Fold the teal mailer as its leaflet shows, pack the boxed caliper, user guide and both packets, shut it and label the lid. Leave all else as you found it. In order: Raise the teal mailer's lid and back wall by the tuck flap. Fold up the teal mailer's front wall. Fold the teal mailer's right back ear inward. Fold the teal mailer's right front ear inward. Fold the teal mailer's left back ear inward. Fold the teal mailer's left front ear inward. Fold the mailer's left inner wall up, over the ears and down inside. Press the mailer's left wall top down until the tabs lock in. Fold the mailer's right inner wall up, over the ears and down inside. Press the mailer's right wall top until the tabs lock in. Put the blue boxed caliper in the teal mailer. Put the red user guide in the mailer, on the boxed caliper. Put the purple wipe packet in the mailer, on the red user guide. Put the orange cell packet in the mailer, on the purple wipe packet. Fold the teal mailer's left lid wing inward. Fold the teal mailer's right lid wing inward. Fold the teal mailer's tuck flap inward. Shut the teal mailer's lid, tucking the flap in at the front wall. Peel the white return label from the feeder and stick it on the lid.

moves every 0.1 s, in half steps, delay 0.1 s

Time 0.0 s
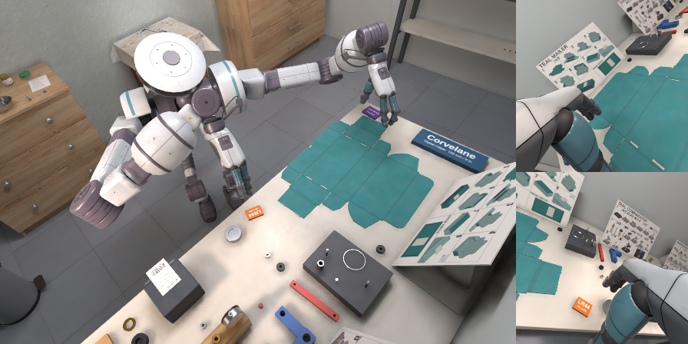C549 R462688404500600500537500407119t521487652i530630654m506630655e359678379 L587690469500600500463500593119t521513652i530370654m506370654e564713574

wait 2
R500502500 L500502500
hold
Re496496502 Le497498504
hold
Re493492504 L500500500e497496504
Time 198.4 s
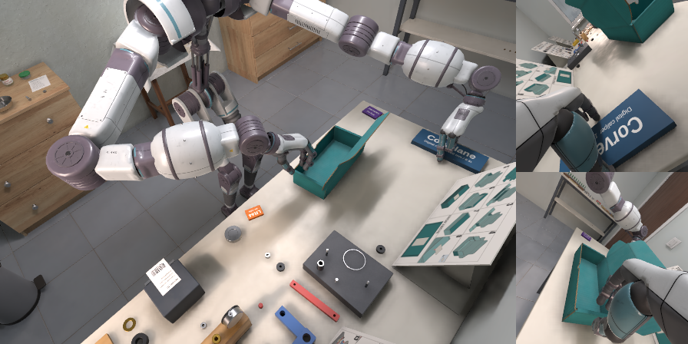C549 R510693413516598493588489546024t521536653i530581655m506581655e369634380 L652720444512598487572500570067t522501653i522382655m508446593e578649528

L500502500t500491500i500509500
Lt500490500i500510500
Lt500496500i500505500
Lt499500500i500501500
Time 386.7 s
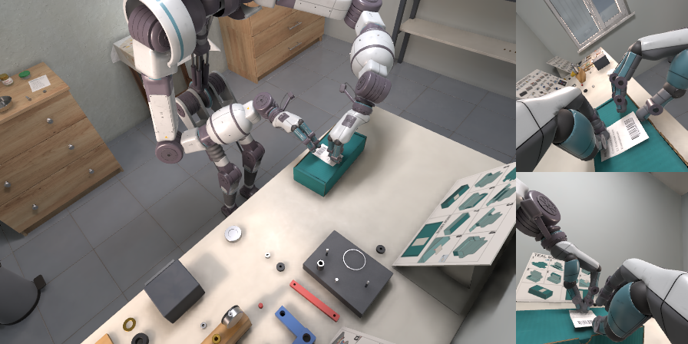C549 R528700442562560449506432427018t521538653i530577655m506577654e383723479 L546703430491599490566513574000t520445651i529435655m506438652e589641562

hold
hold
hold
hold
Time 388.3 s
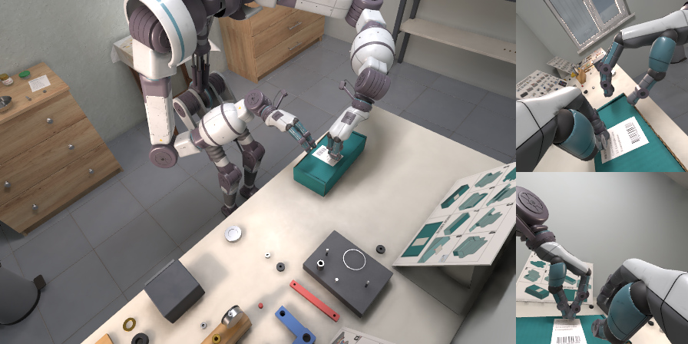C549 R522693436560565453513434426031t521532653i530584655m506584654e378721471 L545700432491599490566513574000t520445651i529435655m506438652e590640564

R492490468502494512500t501496500i500504500m500504500 L485516515
R495488466505492513500t500499500i500501500m500501500 L497524504
R494488464505492513500t500496500i500504500m500504500e501484443 L500530500
R494488464503492514500t500499500i500501500m500501500 L500528500
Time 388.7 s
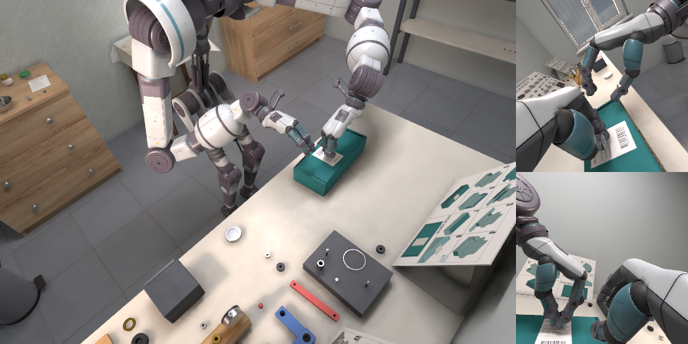C549 R519690430557571458523437426037t521530653i530587655m506587654e378719462 L542702435492599490566513574000t520445651i529435655m506438652e590640567

R495488462503492514500t500496500i500504500m500504500 L498522501
R502492461505492513500t500499500i500501500m500501500 L499520503
R504490457505492513500t500496500i500504500m500504500 L498506501
R504486457503492514500t500499500i500501500m500501500 L495490503
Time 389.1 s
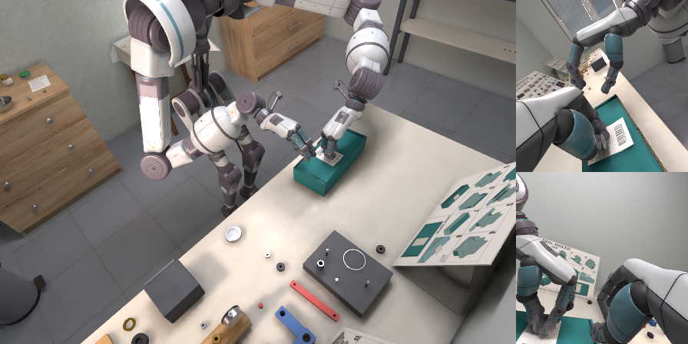C549 R518688423552577463533442426043t521527653i530590655m506590654e379715450 L542703435492599490566513574000t520444651i529435655m506438652e590641567

R501484463502492512500t500496500i500503500m500503500e510476438 L488482511
R496484468502492512500t500499500i500501500m500501500e505472441 L478478519
R491486471505492513500t500495500i500504500m500504500 L474490523
R487486468505492513500t500499500i500501500m500501500 L476500519
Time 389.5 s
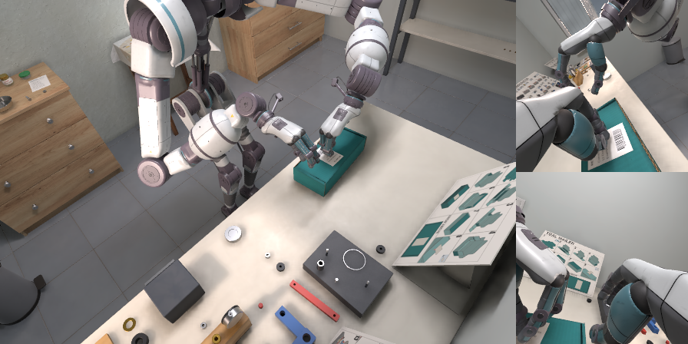C549 R519686414546583467543447427048t521524653i530593655m506593654e381710437 L539701437491599490566513574000t520445651i529435655m506438652e590640569

R487488468503492514500t500496500i500503500m500503500 L488516511
R489488472503492514500t500499500i500501500m500501500 L497524504
R486490474505492513500t500496500i500504500m500504500 L501526502e498506501
R481490476505492513500t500499500i500501500m500501500 L501524502e498504501
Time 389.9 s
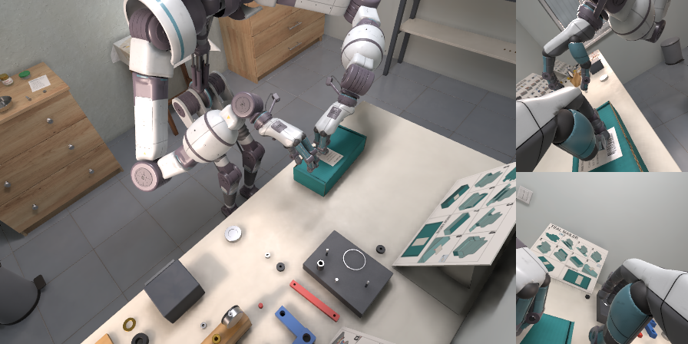C549 R516683408539588472553454429054t521521653i530596655m506596655e380704427 L536703440492599490566513574000t520445651i529435655m506438652e590641571

R479488477503492514500t500496500i500503500m500503500 L501518502
R481490476502492512500t501493500i500506500m500506500
R491496482t501490500i500509500m500509500
R498500492502498504500t500489500i500511500m500510500
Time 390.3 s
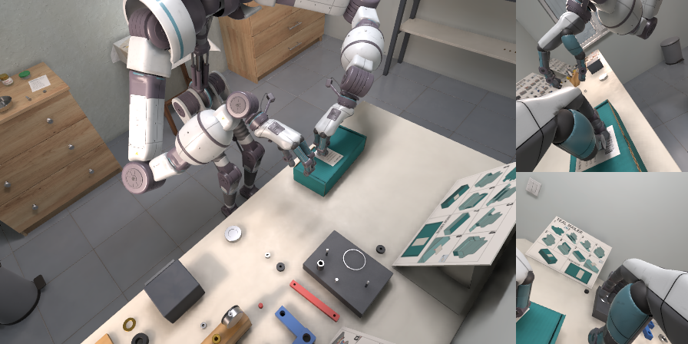C549 R511680404532592476561461431063t521516653i530600655m506600655e377697419 L536704440492599490566513574000t520444651i529435655m506438652e590641571

Rt500489500i500511500m500511500
Rt500489500i500511500m500511500
R502500499t500492500
hold
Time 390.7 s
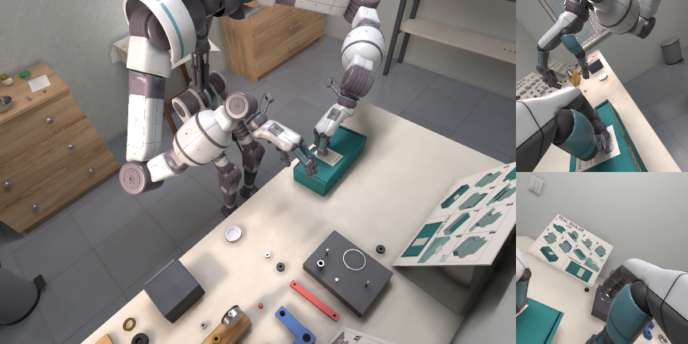C549 R510680403531592477562462431091t521502653i530614655m506614655e377696418 L536704440491599490566513574000t520444651i529435655m506438652e590641571

L500514500
L498496501
L500476504t506473487
L506456508t504481492i500518492m500503498
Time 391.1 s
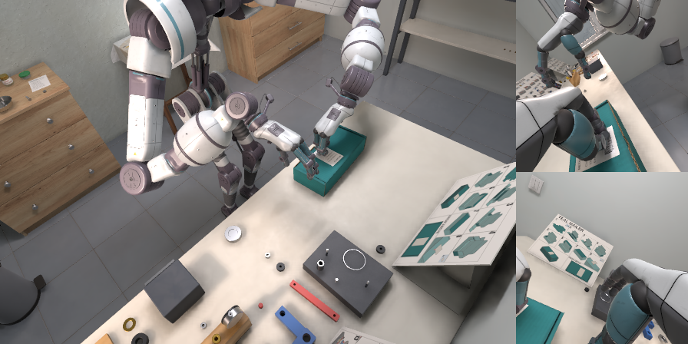C549 R511681403531592477562463431099t521498653i530617655m506617655e377696418 L536703440491599491566513574000t520445651i529435655m506438652e590641571

L517448518t502495499i500507497m500498501
L535458536t501509502i500494500m500491502e506472545
L554466555t501506502i500497500m500494502e505472565
Re498498496 L563466566t501508501i500496500m500493501e500474577
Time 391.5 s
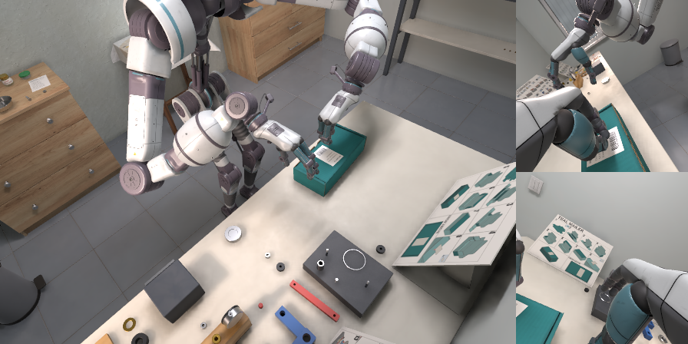C549 R511680403531592477562462431099t521498653i530617655m506617655e377696418 L541693446492599490566513574000t520449652i529432655m506433654e591636576

L566468569t501504501i500498500m500498501e495478580
L569464570t500506500i500495500m500495500e492474579
L570468571t500502500i500498500m500499500e491476575
L569468574t500504500i500496500m500496500e488476575
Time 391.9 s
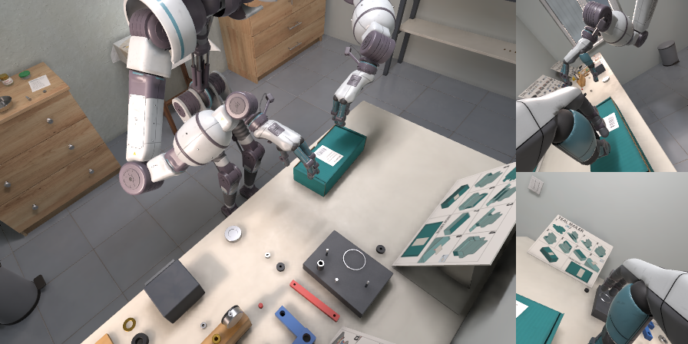C549 R511680403531592477562462431099t521498653i530617655m506617655e377696417 L556686461492599489566513574008t521456653i530428655m506428654e590630593

L569466574t500501500i500499500m500499500e486474571
L568470572t500505500i500496500m500495500e485476565
L565472563t500507500i500493500m500493500e486480555
L541482539t500510500i500490500m500490500e491486530
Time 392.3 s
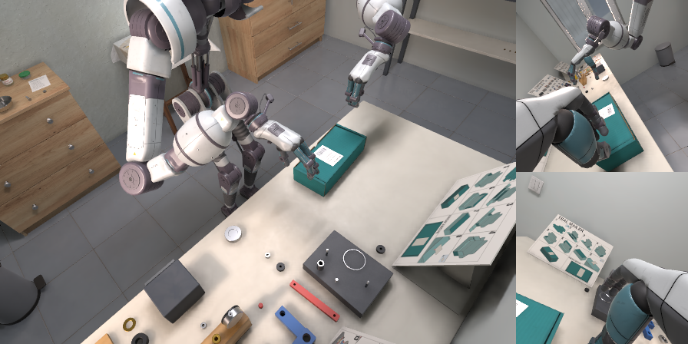C549 R511680403531592477562462431099t521498653i530617655m506617655e377696417 L570679477491599489566514574015t521460653i530425655m506424654e587625609

L516494512t500511500i500489500m500490500
Lt500511500i500489500m500489500
Lt500511500i500489500m500489500
Lt500511500i500489500m500489500
